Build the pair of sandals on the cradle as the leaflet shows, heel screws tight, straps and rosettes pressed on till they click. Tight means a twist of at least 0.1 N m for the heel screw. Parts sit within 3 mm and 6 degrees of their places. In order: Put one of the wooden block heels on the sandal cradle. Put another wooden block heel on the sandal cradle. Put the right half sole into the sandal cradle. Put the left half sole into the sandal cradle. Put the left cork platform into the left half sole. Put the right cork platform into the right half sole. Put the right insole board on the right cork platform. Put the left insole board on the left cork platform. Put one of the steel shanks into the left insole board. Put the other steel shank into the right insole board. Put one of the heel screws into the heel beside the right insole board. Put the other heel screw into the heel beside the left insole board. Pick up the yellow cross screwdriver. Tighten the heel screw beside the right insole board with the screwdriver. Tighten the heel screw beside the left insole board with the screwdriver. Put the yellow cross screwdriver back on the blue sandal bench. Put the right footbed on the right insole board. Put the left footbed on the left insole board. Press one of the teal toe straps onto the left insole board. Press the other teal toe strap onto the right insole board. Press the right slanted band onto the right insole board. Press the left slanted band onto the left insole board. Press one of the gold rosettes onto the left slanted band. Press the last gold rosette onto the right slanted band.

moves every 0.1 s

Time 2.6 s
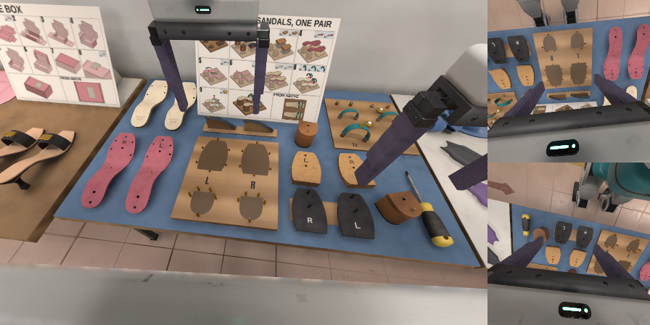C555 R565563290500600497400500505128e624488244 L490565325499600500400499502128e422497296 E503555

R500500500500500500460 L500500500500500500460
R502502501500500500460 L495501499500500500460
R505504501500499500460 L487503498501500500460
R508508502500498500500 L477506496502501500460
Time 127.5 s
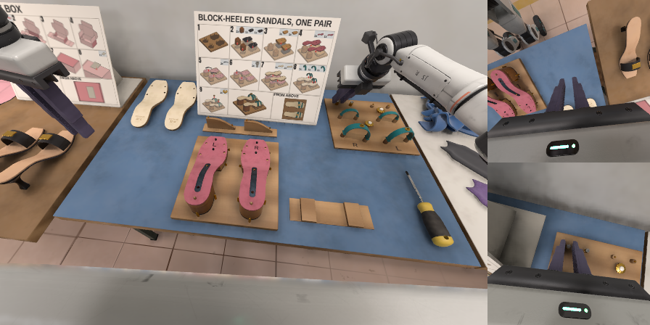C555 R587613401500586551600501498018e600549296 L415578321499600500404499528019e374521263 E503555

R500500500500500500497
hold
R500500500500500500497
hold
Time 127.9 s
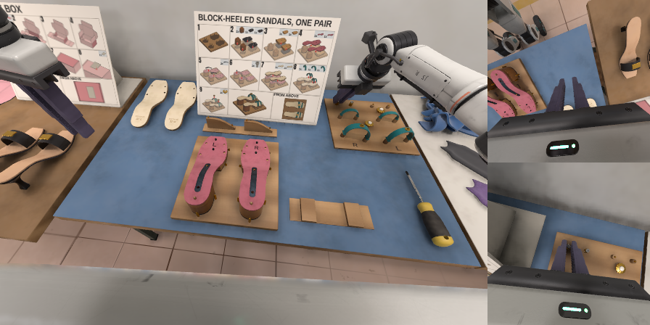C555 R587613401500586551600501498012e600549296 L415578321499600500404499528019e374521263 E503555

R500500500500500500497
hold
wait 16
R500499500
R500497500
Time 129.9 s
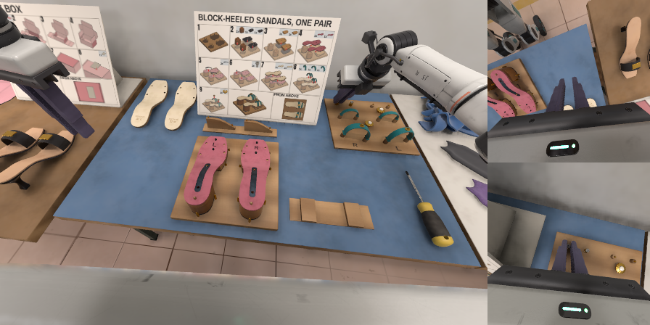C555 R587613401500586551600501498010e600549296 L415578321499600500404499528019e374521263 E503555

R500495500
R500494500
R500493500
R500492500
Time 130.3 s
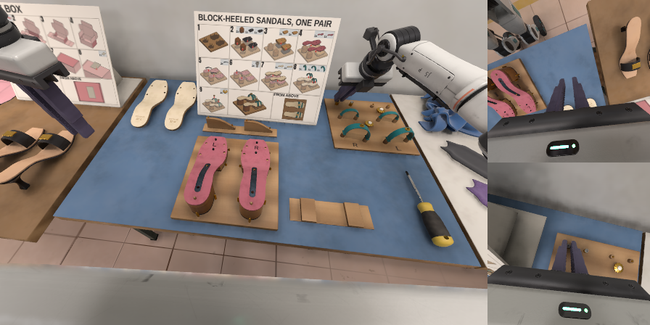C555 R587610401500586551600501498010e600548296 L415578321499600500404499528019e374521263 E503555

R500491500
R500492500
R500493500
R500494500
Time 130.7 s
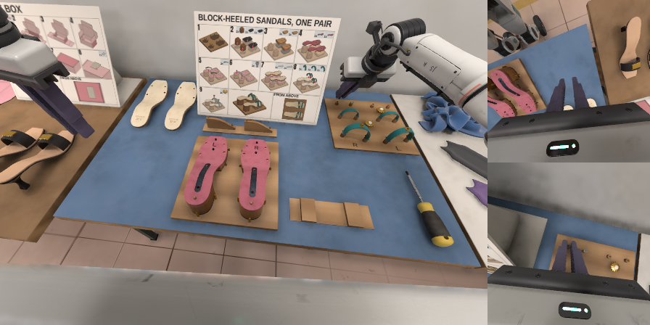C555 R587607401500586551600501498010e601546296 L415578321499600500404499528019e374521263 E503555

R500496500
R500497500
hold
hold
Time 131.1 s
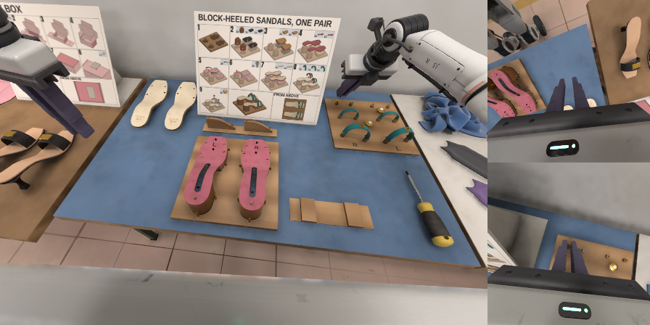C555 R587605401500586551600501498010e601546296 L415578321499600500404499528019e374521263 E503555

hold
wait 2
R501492499500500500497
R501482496
R500474488500499500506
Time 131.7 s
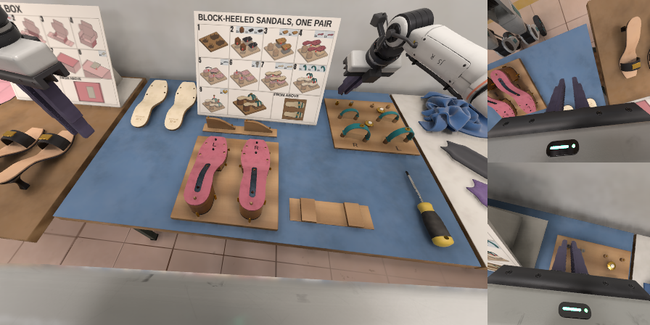C555 R587601400500586551600501498010e602544295 L415578321499600500404499528019e374521263 E503555

R497473479500498500500
R491477468500495500500
R486484459499493500500
R483489454499492501500e531496472
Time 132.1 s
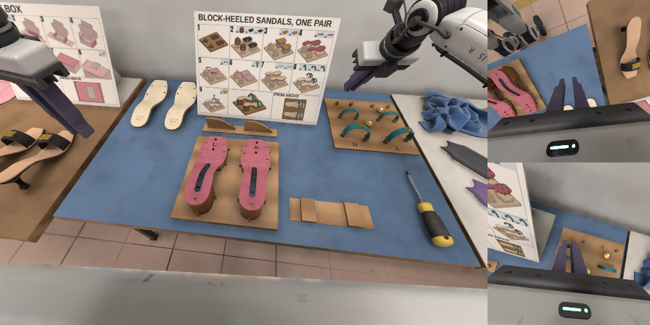C555 R584591388498586552600500505010e615541287 L415578321499600500404499528019e374522263 E503555

R481491453499491501500
R479493453499490500500
R476495455499490500500
R473496457498489501500
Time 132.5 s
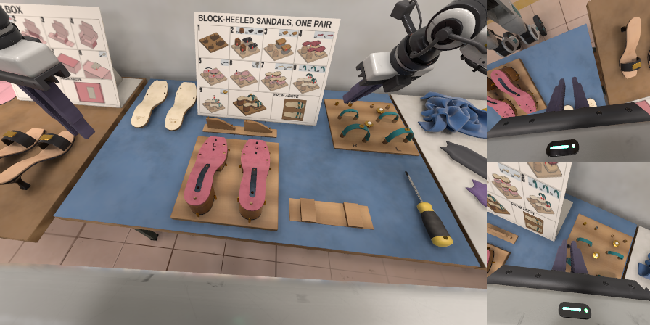C555 R576588367491585551598500518010e625541275 L415578321499600500404499528019e374522263 E503555

R471496458498487501500
R468497460499486500500
R465498462499486500500
R462499463499485500500
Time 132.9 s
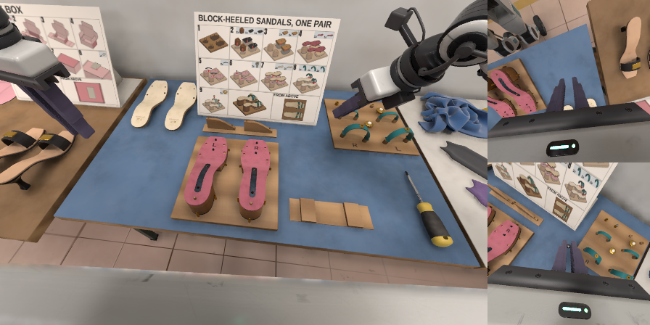C555 R562586350481586548593500537010e629541270 L415578321499600500404499528019e374522263 E503555

R460500464499484500500e500499500
R459501466499484501500
R459501467499484501500
R460501467499483500500
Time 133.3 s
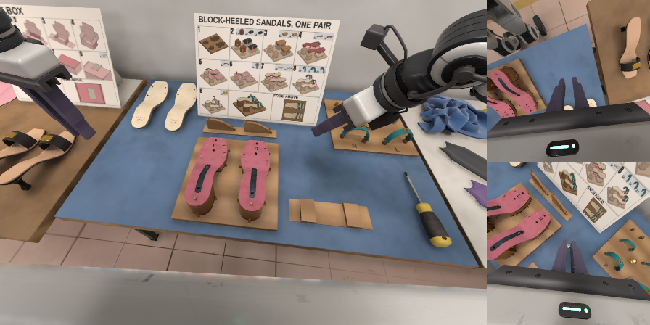C555 R546587334470586542582501558010e628541271 L415579321499600500404499528019e374522263 E503555

R460500466499483500500e494498511
R460500465500484500500
R460500465500484501500
R461499466499484501500
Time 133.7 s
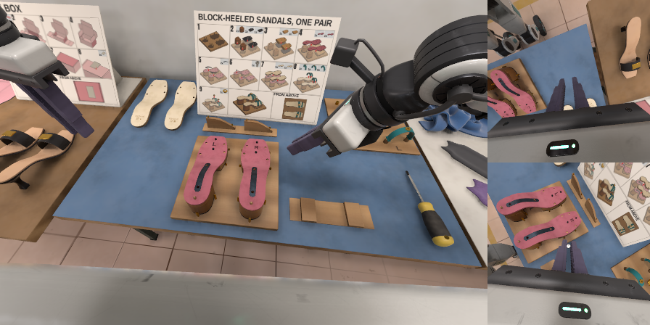C555 R529586319461586533565500576010e624540277 L415578321499600500404499528019e374521263 E503555

R461500466499484500500
R460501466500484500500
R462503468500484500500
R471511475499487501500
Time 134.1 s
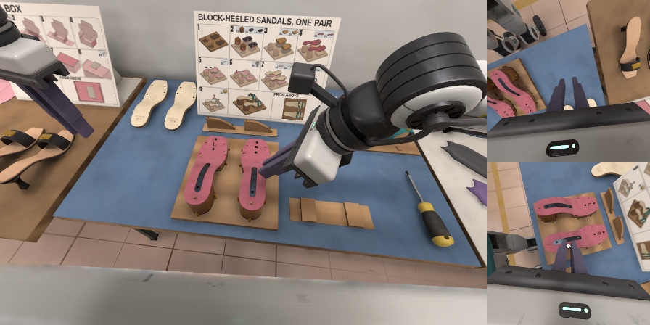C555 R512586304455586523545500589010e615541287 L415578321499600500404499528019e374521263 E503555

R481519483499492501500
R490520491500496501500
R497516497
R500509500
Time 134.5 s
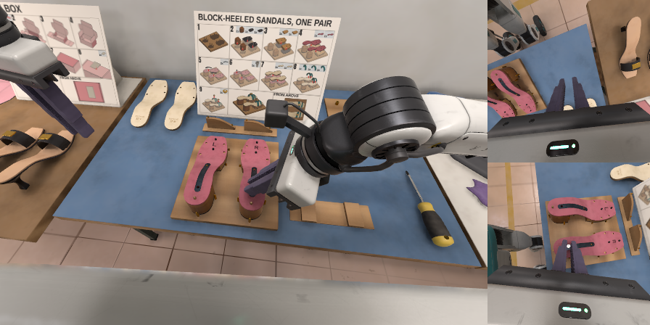C555 R507594299452586518537501593010e611546289 L415578321499600500404499528019e374521263 E503555

hold
hold
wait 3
R500501501
hold
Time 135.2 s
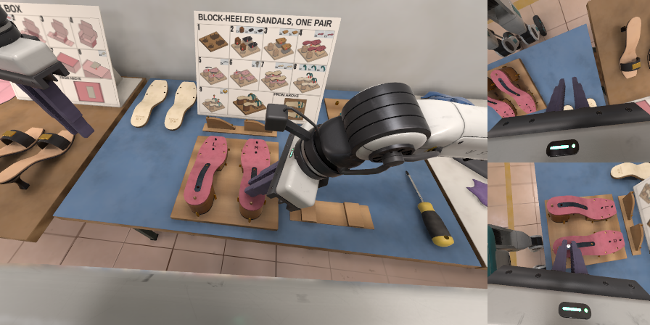C555 R507595299452586518538501593010e612547289 L415578321499600500404499528019e374521263 E503555

hold
R500501500
R500502500
R500502500
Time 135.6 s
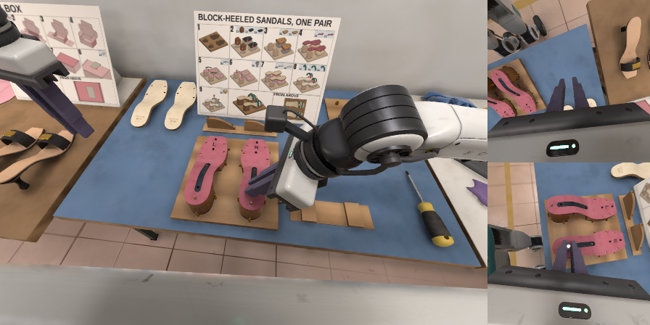C555 R507596299452586518538501593010e612547288 L415578321499600500404499528019e374521263 E503555

R500502500
R500502500
R501502500
R501502500
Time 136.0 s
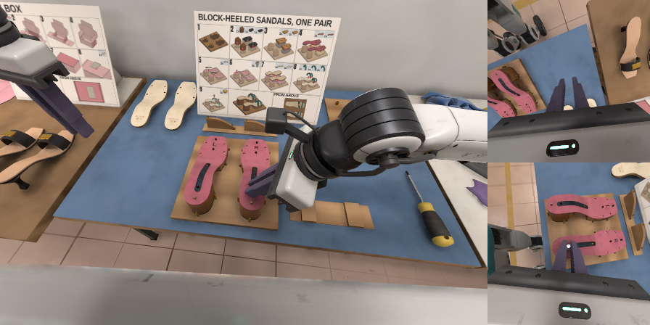C555 R508596299452586518538501593010e612547288 L415578321499600500404499528019e374521263 E503555

R500502500
R500503500
R500503500
R500500500
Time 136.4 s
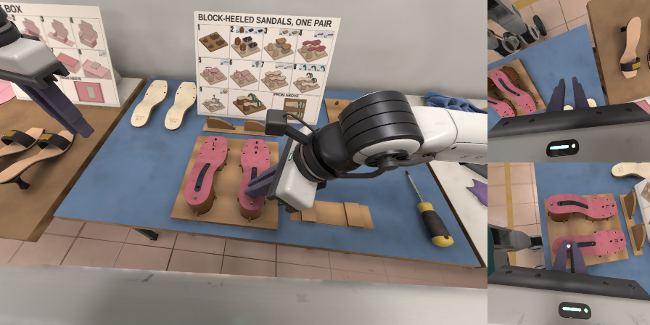C555 R507597299452586519538501593010e612548288 L415578321499600500404499528019e374521263 E503555

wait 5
R500500500500500500514
R500500500500500500508
hold
hold
hold
hold
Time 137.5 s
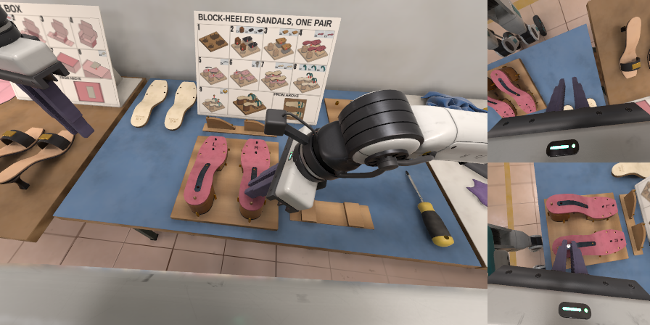C555 R507597299452586518538501593010e612548288 L415578321499600500404499528019e374521263 E503555

hold
hold
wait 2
R500492500500500500506
R502483501
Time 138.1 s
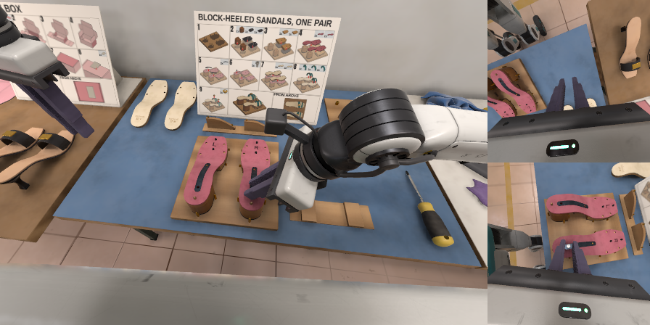C555 R507595299452586519538501593018e612547288 L415578321499600500404499528019e374521263 E503555

R508479507500503500500
R517481515500507499500
R528489523500511500500
R536496529500514500500
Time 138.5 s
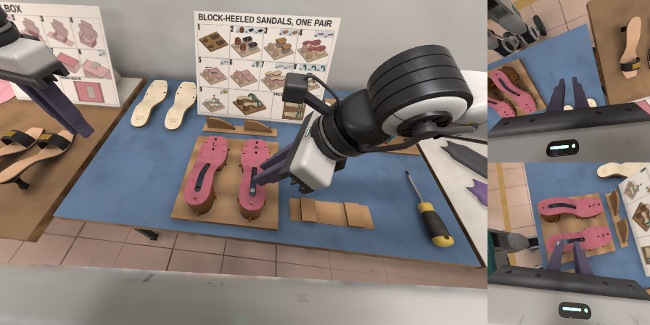C555 R514588305454586523547501589024e617543285 L415578321499600500404499528019e374521263 E503555

R539500531500515500500
R539501532500515500500
R538500532500515500500
R538499532500515499500
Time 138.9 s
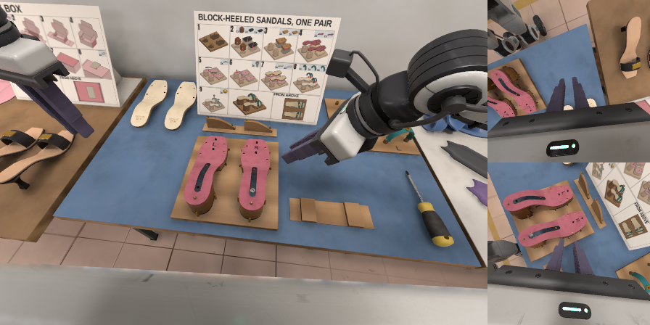C555 R531588319460586532565501576024e625542275 L415578321499600500404499528019e374521263 E503555

R538500531500516499500
R538500531500516500500e509495487
R539500532501515500500
R539500532501515499500
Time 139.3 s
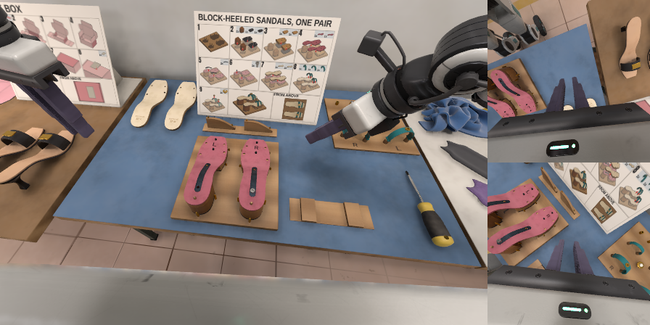C555 R547588334469586541581501559024e630541270 L415578321499600500404499528019e374521263 E503555

R539500532500515499500
R539500532500515500500
R538501532501515500500
R537502533501515500500
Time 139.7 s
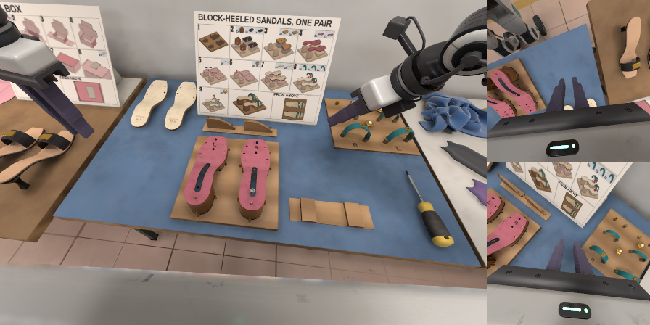C555 R563588348479586546592501539024e630541268 L415578321499600500404499528019e374521263 E503555

R536504534500515499500
R535506535500514499500
R533507536501513499500
R531508537501513500500
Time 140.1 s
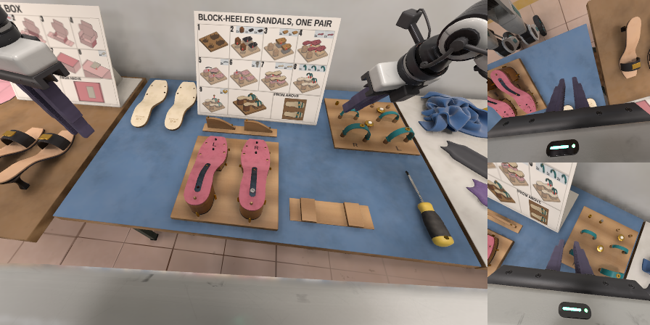C555 R578590364490586549598501519024e628542272 L415578321499600500404499528019e374521263 E503555

R529510538501513500500
R527511539500512499500e484500520
R526512539500511499500
R525512539501511499500
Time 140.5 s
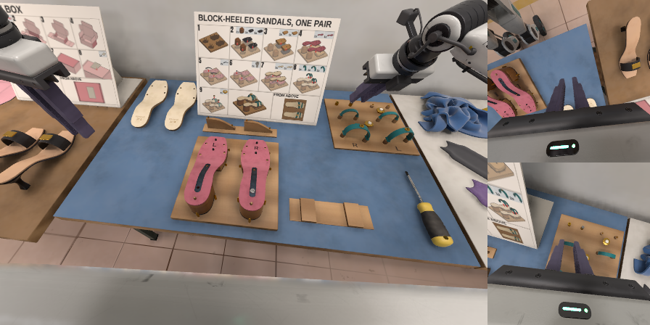C555 R590595381499587550600501501024e620543281 L415578321499600500404499528019e374522263 E503555

R525516539501511499500
R522518537501510500500
R514522529501506500500
R507524520502503499500
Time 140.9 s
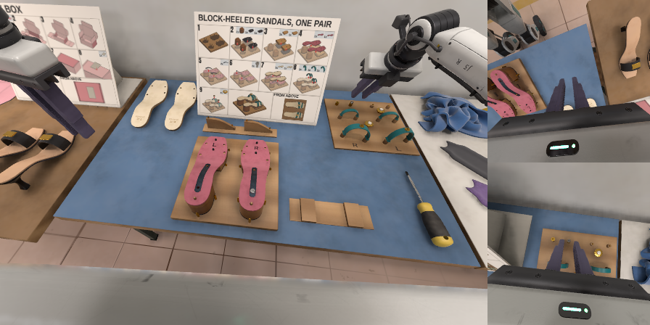C555 R599604396505587549599502487024e608545291 L415578321499600500404499528019e374522263 E503555

R502522512
R500517508
R500509505
hold
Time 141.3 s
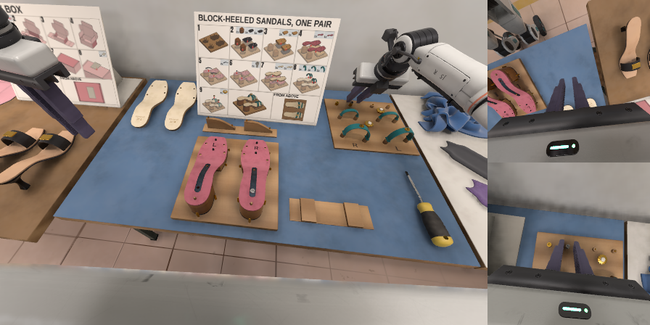C555 R600611400507586551599501486024e604548294 L415578321499600500404499528019e374522263 E503555

hold
hold
hold
R499501500
R499502499
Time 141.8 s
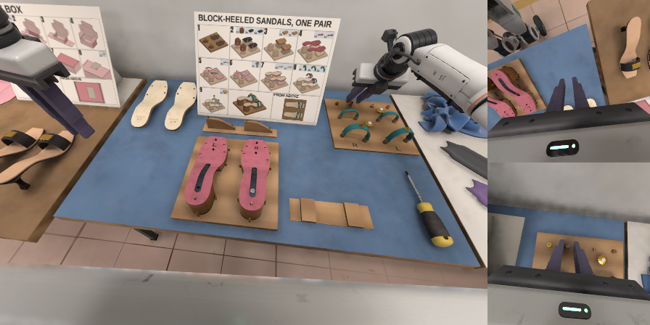C555 R600611400507586551599501486024e604548294 L415578321499600500404499528019e374522263 E503555

R499504499
R500504500
R499504500
hold
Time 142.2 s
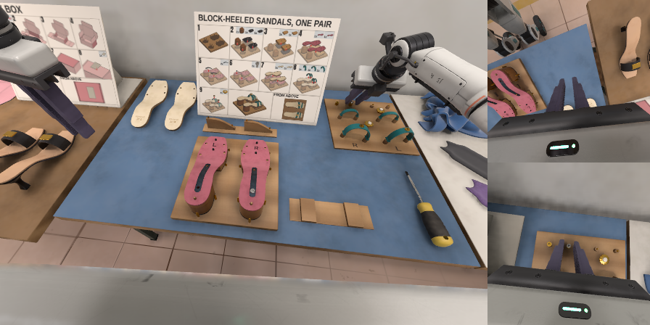C555 R599613400507586551599501486024e604549293 L415578321499600500404499528019e374522263 E503555

R500501500
R500500500
hold
hold
hold
R500500500500500500497
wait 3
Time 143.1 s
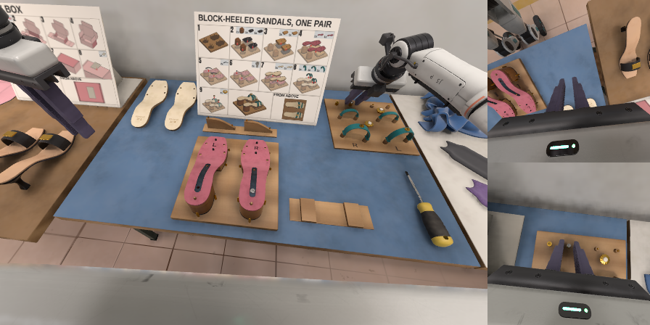C555 R599613400507586551599501486021e604549293 L415578321499600500404499528019e374522263 E503555

hold
R500499500500500500497
hold
R500500500500500500497
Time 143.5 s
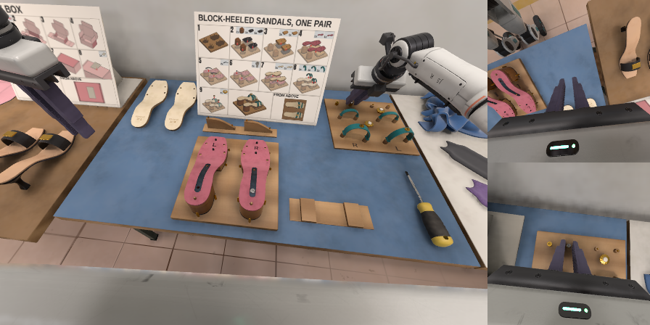C555 R599613400507586551599501486015e604549293 L415578321499600500404499528019e374522263 E503555

hold
R500500500500500500497
hold
R500500500500500500497
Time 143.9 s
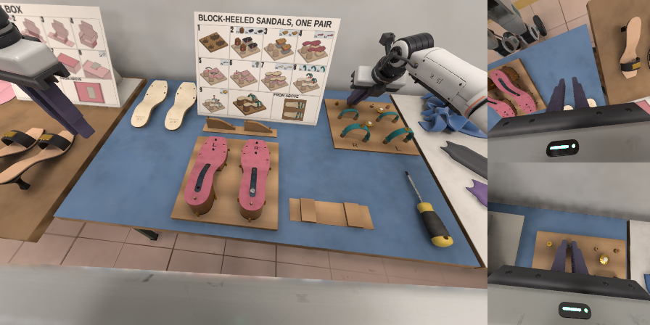C555 R599613400507586551599501486010e604549293 L415578321499600500404499528019e374522263 E503555

hold
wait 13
R500499501
R500497501
R500495500
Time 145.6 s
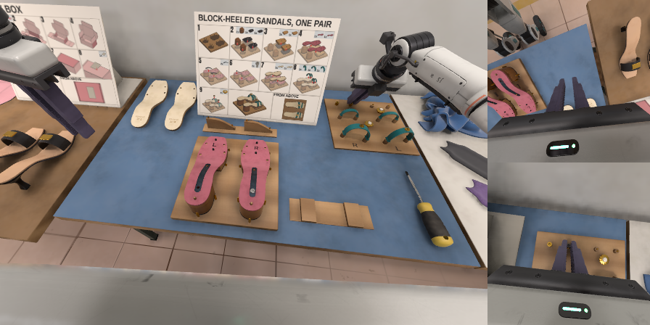C555 R599612400507586551599501486010e604549294 L415578321499600500404499528019e374522263 E503555

R500493500
R500493500
R500495500
R500496500
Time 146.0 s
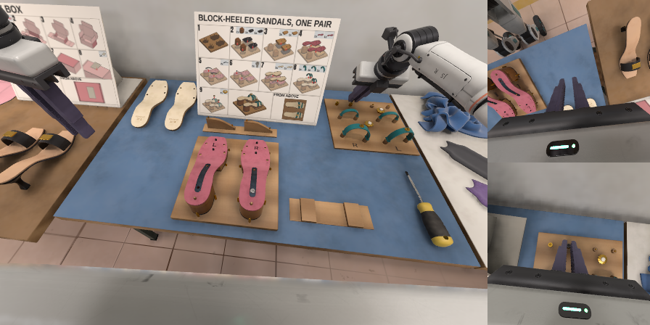C555 R599610400507586551599501486010e604548294 L415578321499600500404499528019e374522263 E503555

R500497500
R500498500
hold
hold
hold
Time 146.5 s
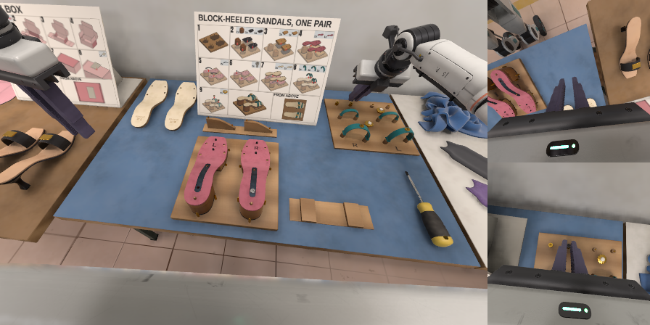C555 R599609400507586551599501486010e604547293 L415578321499600500404499528019e374522263 E503555

R500492499500500500497
R500482498
R499471496500499500507
R495467491499498500500
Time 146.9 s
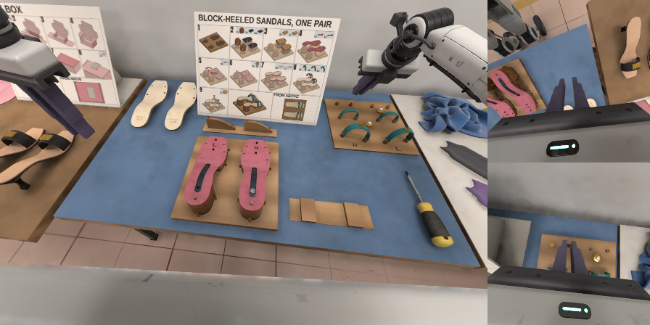C555 R599600399506586551599501487010e606544293 L415578321499600500404499528019e374522263 E503555

R486471480499495500500
R477480470500491500500
R472487463500488501500
R470491460499487501500
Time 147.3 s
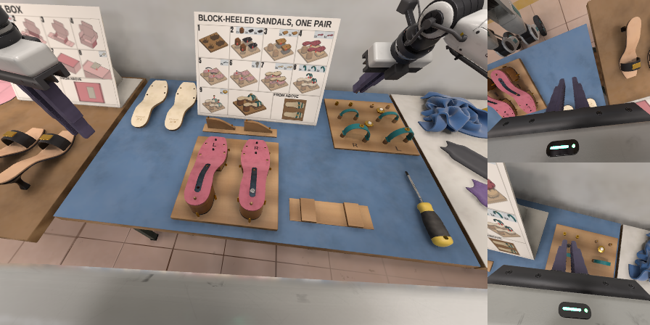C555 R589591385499585552600500501010e617542285 L415578321499600500404499528019e374522263 E503555

R468493460498487501500
R467494460499488500500
R467494460499488500500
R466494461499487501500
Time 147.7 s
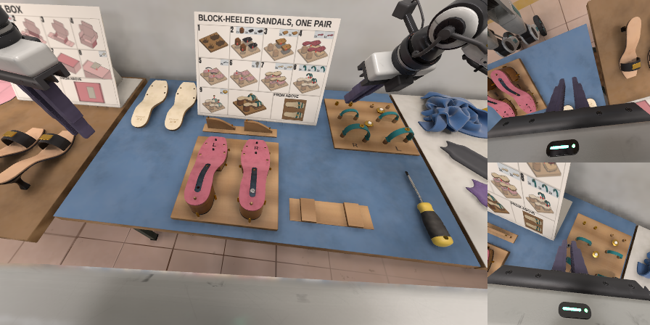C555 R576588367490586551598500519010e625542276 L415578321499600500404499528019e374522263 E503555

R463495463498487501500
R461497465499487501500e504496495
R459497468499487500500
R458498469499487500500
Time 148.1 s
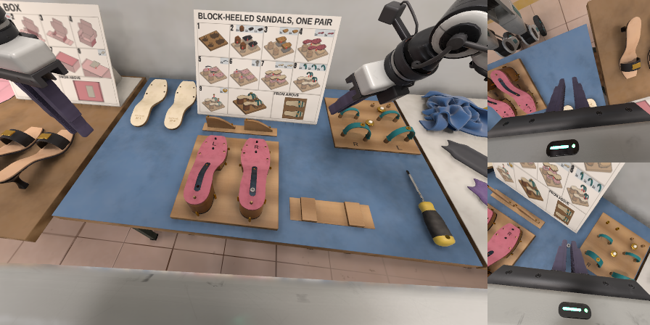C555 R559585352481586548593500537010e627540273 L415577321499600500404499528019e374521263 E503555

R457498472499487501500
R456500473499487501500
R456500474499488500500
R455500475500488500500
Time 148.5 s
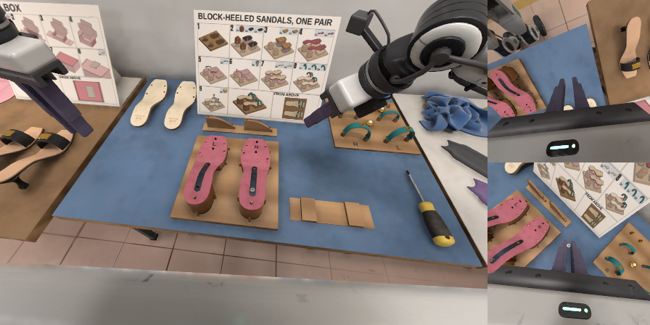C555 R541584340473586543584500554010e624540278 L415577321499600500404499528019e374521263 E503555

R455500475500488501500
R455500475499488501500
R455499475499487500500
R455499475500487500500e478497520
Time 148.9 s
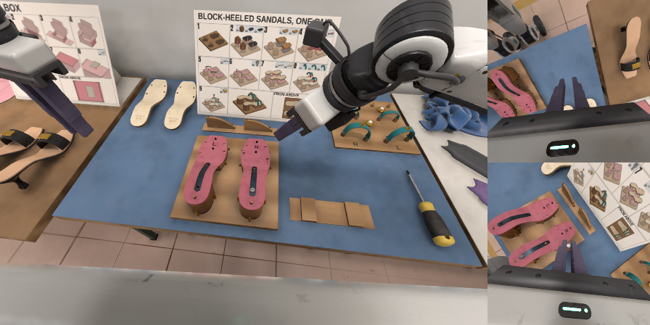C555 R522584328465586536573501569010e616541286 L415577321499600500404499528019e374521263 E503555

R455500475500488500500
R456500475500488501500
R456500475500488501500
R456499475500488501500
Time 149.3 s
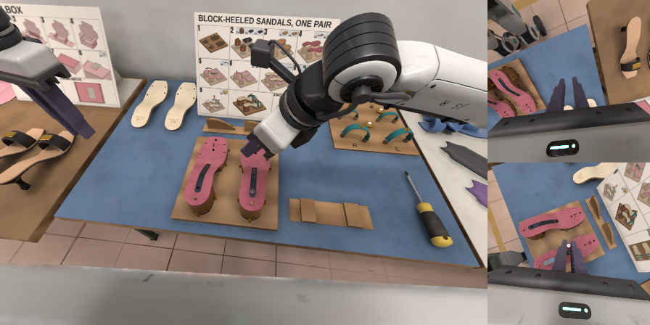C555 R503585317459586530559501580010e604542294 L415579321499600500404499528019e374522263 E503555

R456499475500488500500
R456500475500488500500
R456501475500488500500
R458503476500489501500e465498512
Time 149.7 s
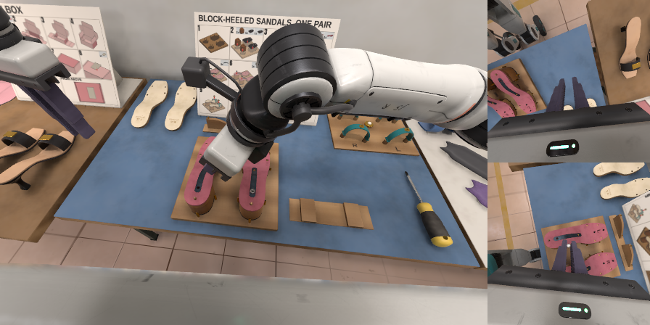C555 R484586306455586522544500590010e587541302 L415579321499600500404499528019e374522263 E503555

R469512482500492501500
R482522489500495501500
R492522495500497501500
R498517499
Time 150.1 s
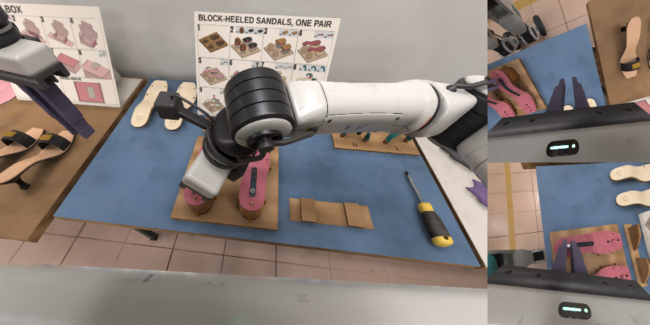C555 R477594301452586519537501593010e580544304 L415578321499600500404499528019e374522263 E503555

R500509500
hold
hold
R501500500
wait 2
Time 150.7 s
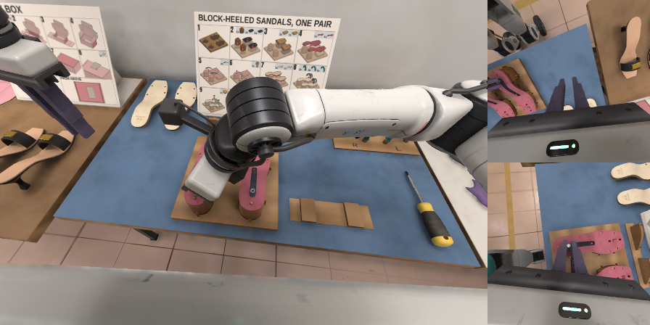C555 R477595301452586519538501593010e580546303 L415578321499600500404499528019e374522263 E503555

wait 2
R500501501
hold
R500501501
R500502500
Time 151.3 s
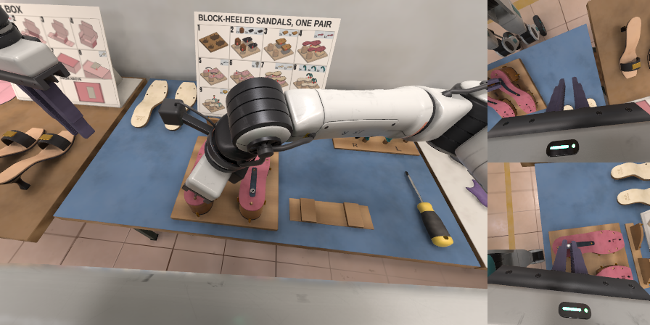C555 R477595302452586519538501593010e580546303 L415578321499600500404499528019e374522263 E503555

R500502500
R500502500
R500502500
R500502500
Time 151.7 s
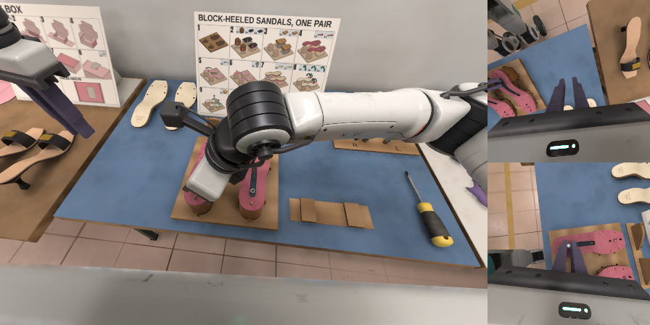C555 R477596302453586519538501593010e580547303 L415578321499600500404499528019e374522263 E503555

R500502500
R500502500
R500502500
R500502500
